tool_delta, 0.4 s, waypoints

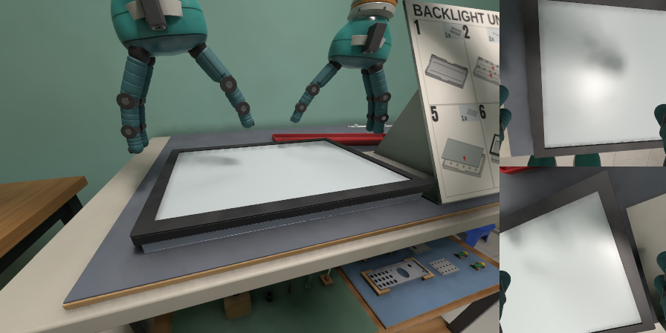R 164 58 323, -11 99 -1, 99 11 -9, 126, tips 0 -76 145, 12 74 147, -12 74 147. L -77 52 229, 14 99 4, 96 -15 23, 126, tips 0 75 145, 12 -74 147, -12 -74 147. Base. Head -14 26. Camera 979, 0 44 90, 100 0 0

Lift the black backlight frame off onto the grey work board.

R462497497502497462500i500500499m500500499 L500500499 B500500500 E502499
